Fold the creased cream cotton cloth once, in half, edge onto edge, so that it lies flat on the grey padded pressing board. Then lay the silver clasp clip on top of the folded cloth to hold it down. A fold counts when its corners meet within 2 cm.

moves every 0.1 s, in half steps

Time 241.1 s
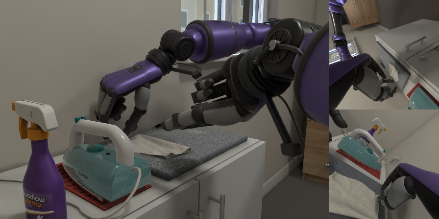C512 R460566468471595509419481445016t526551718i527611719m511576630r483570616l462569602e612490546 L508547417417538540450480416024t526453718i526384719m511423630r483430616l462432604e593532254

R486492492488500511500l500500503
R490480494490500510500l501499502
R496470497491500509500
R504454500492500507500
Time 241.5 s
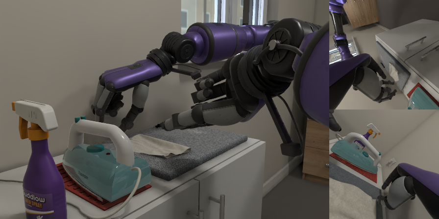C512 R457562467465594502420472447017t526551718i527612719m511576630r483570616l463568604e613492549 L508547417417538540450480416024t526453718i526384719m511423630r483430616l462432604e593532254

R514444504492500507500
R526438510492500507500
R541438516494500506500
R548444517496500505500
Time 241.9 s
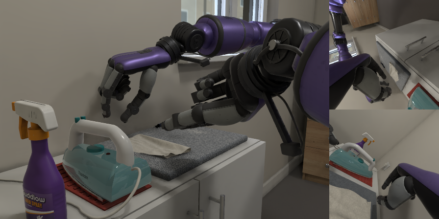C512 R463549469460591498422464449017t526551718i527612719m511576630r483570616l463568604e621490555 L508547417417538540450480416024t526453718i526384719m511423630r483430616l462432604e593532254

R546454518497500502500
R530476513
hold
R502502499
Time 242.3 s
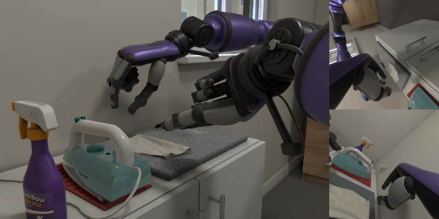C512 R468545471459591497422463449017t526551718i527612719m511576630r483570616l463568604e627490560 L508547417417539540450480415024t526453718i526384719m511423630r483430616l462432604e593532254

R502500499
R505496502t500497500i500504500e475514489 L504494500
R515498510503498501500 L506494494
R524500523505496502500t500497500i500504500 L506494490
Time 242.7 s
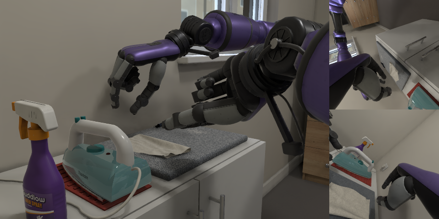C512 R469545472459591498423464448021t526548718i527615719m511576630r483570616l463568604e627491561 L509546416417538540450480416024t526453718i526384719m511423630r483430616l462432604e593532253

R533498534509496500500t500495500i499506500 L508494486
R535496542511496499500t500496500i499504500 L507490484
R541498546513494499500t500491500i499509500 L508490482
R545500553516494500500t500497500i500503500 L509490479
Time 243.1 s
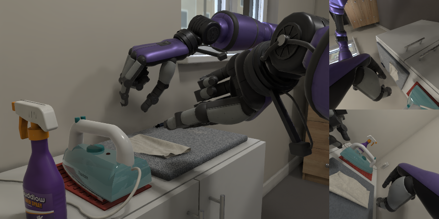C512 R477545482457590504425467442032t526541718i526623719m511576630r483570616l463568604e634493567 L510545413417538540450480416024t526453718i526384719m511423630r483430616l462432604e594532250

R550502557517494497500t500490500i500510500 L512488480e504506486
R550502561517494497500t500497500i500503500 L512488480
R550504561519492496500t501490500i500510500 L510488476
R547506561521492497500t501497500i500503500 L510490476
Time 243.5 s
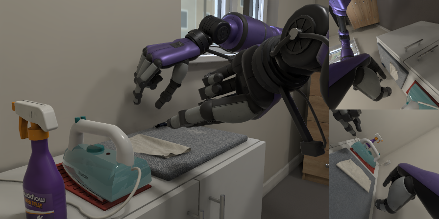C512 R485545493455589512429473435042t526535718i527629719m511576630r483570616l463568604e644498575 L511543409417538540450480416024t526453718i526384719m511423630r483430616l462432604e596531245

R545508555523492496500t500490500i500510500 L511488475
R544512554523492496500t500498500i500502500 L511488475
R538516552523494496500t500491500i500509500 L510490476
R534520549523494496500t500499500i500501500 L511492475
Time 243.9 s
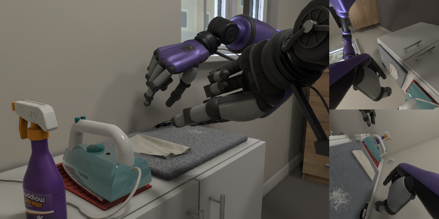C512 R495548507453585525433484427056t527525718i527639720m511576630r483570616l463568604e651503580 L514541403417538540450480416024t526453718i526384719m511423630r483430616l462432604e598531241

R531522543522492495500t500492500i500508500 L510492474
R526522538521494497500t500486500i500514500 L510490474
R521522534520494498500t500479500i500521500 L511488478e505504488
R518524531519494496500 L512488480
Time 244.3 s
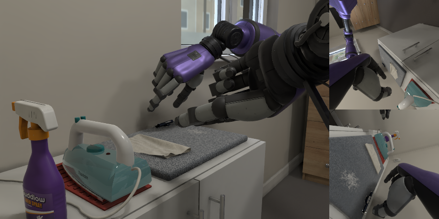C512 R499554515451580534438495422084t526507718i526658720m511576630r483570616l463568604e656507583 L516539397417538540450480415024t526453718i526384719m511423630r483430616l462432604e601530236

R512520530514496497500 L510488481
R509516525 L509488479
R506516519t500499500 L507490480
R504518516 L507492484
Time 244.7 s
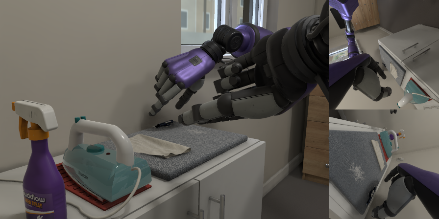C512 R500557520451579537439499421090t526503718i526661720m511576630r483570616l463568604e658509585 L517537393417538540450480416024t526453718i526384719m511423630r483430616l462432604e603530232

R502516512502500499500 L507494487
R503510510 L508492489
L505494493
hold
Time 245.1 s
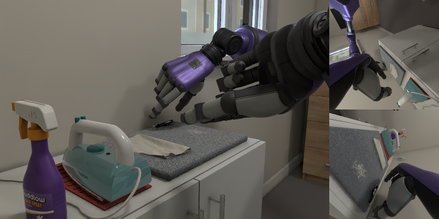C512 R501560522451579537439500421090t526502718i526661720m511576630r483570616l463568604e659511585 L518536391417538540450480416024t526453718i526384719m511423630r483430616l462432604e604530230

hold
hold
R503504501
R501510502t500504500i500496500m500500498r500500499l500501499
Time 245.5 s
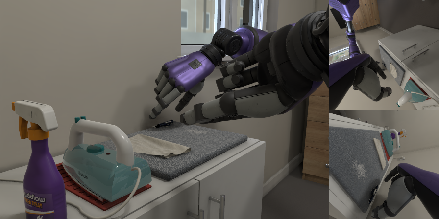C512 R501560522452579538439500421090t526503718i526661720m511576630r483570616l463568604e659511585 L518536391417538540450480416024t526453718i526384719m511423630r483430616l462432604e604530230

R500518504t500503500i500498500m499500500r499500500l500501500
R498520505t500506500i500494500m500500499r500500499l500500499
R499520503t500501500i500499500m500500501r500500501l500500501
R501522502t500505500i500495500m500500499r500500499l501500499
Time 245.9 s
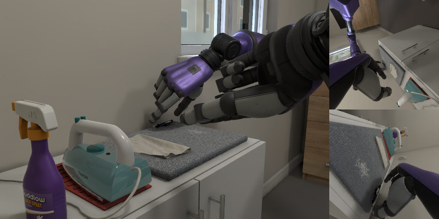C512 R500565523452579538439500421082t527507718i527656720m511576629r483570615l463569604e658512585 L518537391417538540450480416024t526453718i526384719m511423630r483430616l462432604e604530230

R502522503t500501500i499500500m500500501r500500501l501500501
R502520503t500499500
R501516502t500499500i500501500
R501512502
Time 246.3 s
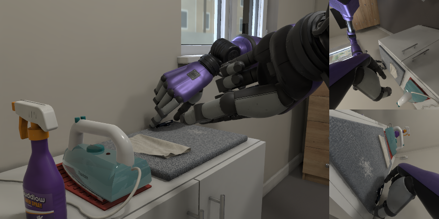C512 R499570523451579538439500421081t527508718i526655720m511576630r483570616l463568604e658513586 L518537391417538540450480416024t526453718i526384719m511423630r483430616l462432604e604530230

Rt500501500e477498492
hold
Rt500505500i501496500m500500498r500500498l500500498 L503498501
Rt500508500i501492500m500499494r500500495l500500495
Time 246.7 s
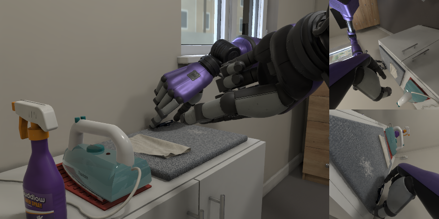C512 R499570523451579537439500421081t526508718i526655719m511576630r483570616l463569604e659515586 L518537391417538540450480416024t526453718i526384719m511423630r483430616l462432604e604530230

Rt500511500i501489500r500500495l501501495
Rt500514500i501489500m500500494r500500495l501501496
Rm500500494r500500495l501501496
Ri501494501m500500495r500501495l501501496
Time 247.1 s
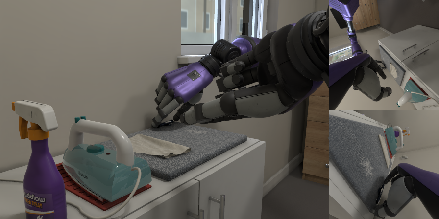C512 R500570524451579537439500421073t526511718i526645719m511576620r483570608l463570597e659515586 L518537391417538540450480416024t526453718i526384719m511423630r483430616l462432604e604530230

Rm500500495r500501495l500501496
Rm500500495r500501495l500501496
Rm500500495r499501495l500501496
Rm500501495r499501496l500501496
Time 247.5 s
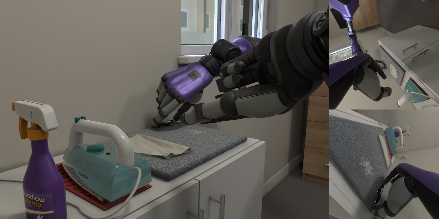C512 R500570523451579537439499421073t526511718i526644720m511576613r483571601l462572591e659515586 L518537391417538540450480416024t526453718i526384719m511423630r483430616l462432604e604530230

Rr499502497l500501497
Rm500502497l500501498
Rm500502498r500503498l500501499
hold
Rr499502499
hold
Rt501511500i501498500m500500502r500500501l501499501
R501498497t501507500i501502500m500498509r500499503l501499503
